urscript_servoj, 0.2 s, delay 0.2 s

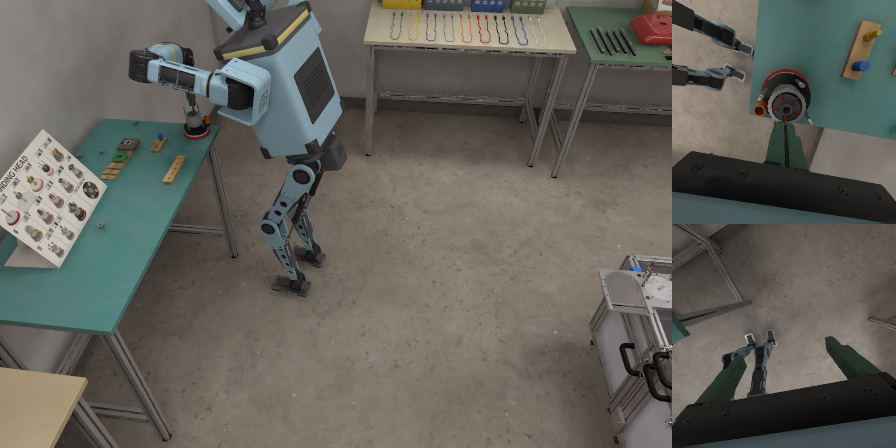R joints -11 117 19 135 98 -64 54, 330 -332 992, -1 1 -100, 0 -100 -1, 110. L joints 122 13 -112 102 -81 70 5, 421 16 958, 0 1 -100, 98 17 0, 2. Torso joints 467. Base. Camera -827 1626 2107, 25 -67 -70, -94 -34 -2
servoj([-0.1954, 2.0421, 0.3293, 2.3580, 1.7177, -1.1142, 0.9499]) # right
rq_move(0) # right
servoj([2.1275, 0.2288, -1.9520, 1.7837, -1.4110, 1.2141, 0.0857]) # left
rq_move(250) # left
set_torso([0.467])
set_base([0.000, 0.000, 0.0000])

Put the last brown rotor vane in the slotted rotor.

servoj([2.0986, 0.2215, -1.9716, 1.7757, -1.4415, 1.1919, 0.0928]) # left
rq_move(255) # left
